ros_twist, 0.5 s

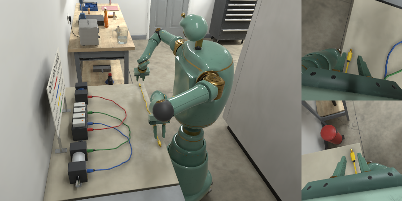R 290 -426 925, 0 -42 -91, -100 -1 0, 34. L 289 206 924, 0 42 -91, 100 1 1, 34. Base. Camera 589 1164 1843, -20 -80 -57, -98 20 5

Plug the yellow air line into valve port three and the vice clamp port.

right_twist: {linear: {x: -0.002, y: -0.002, z: -0.032}, angular: {x: 0.00, y: 0.00, z: 0.00}}
right_gripper: {position: 0.034}
left_twist: {linear: {x: -0.002, y: 0.000, z: -0.028}, angular: {x: 0.00, y: 0.01, z: -0.01}}
left_gripper: {position: 0.034}
cmd_vel: {linear: {x: 0.000, y: 0.000}, angular: {z: 0.000}}
